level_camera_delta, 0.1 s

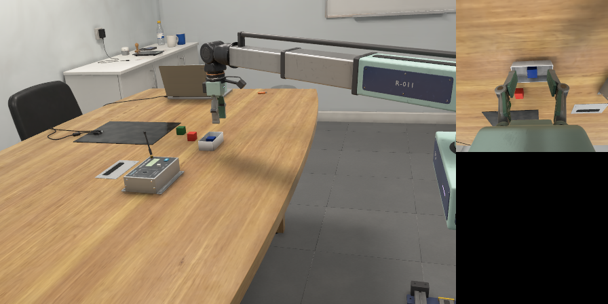R -61 444 1606, 1 100 0, -31 0 -95, 57. Base. Camera 551, -2 34 94, 100 7 0

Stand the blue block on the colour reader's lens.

R469526507500500501500 B500500500
